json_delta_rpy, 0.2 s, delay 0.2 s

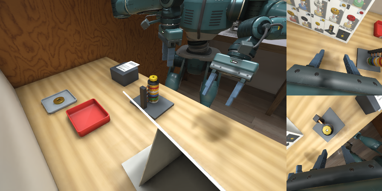R 464 -60 201, 0 0 -100, -78 -62 0, 46. L 574 139 160, 54 -20 -82, -35 -94 0, 62. Base. Camera 981 94 443, -70 -36 -62, -44 90 -3

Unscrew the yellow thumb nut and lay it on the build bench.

{"right": {"position": {"x": 6.6, "y": -5.2, "z": -3.2}, "rotation": {"roll": -0.2, "pitch": -0.4, "yaw": -8.0}}}
